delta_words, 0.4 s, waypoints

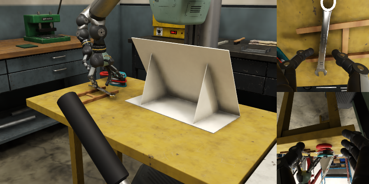R -235 359 1499, 41 73 -55, 80 -1 60, 79, tips 0 -49 145, 23 47 147, 0 48 146, -23 48 146. L -166 356 1172, 2 100 2, -80 3 -60, 38, tips 0 28 145, 23 -102 129, 0 -27 147, -23 -99 132. Base. Camera 1263, 0 32 95, 100 0 0

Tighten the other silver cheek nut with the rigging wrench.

R right 0 open 1t500500500i500500500m500500500r500500500 L left 3 away 4 cw 1 open 1t500500500i500500500m500499500r500496496
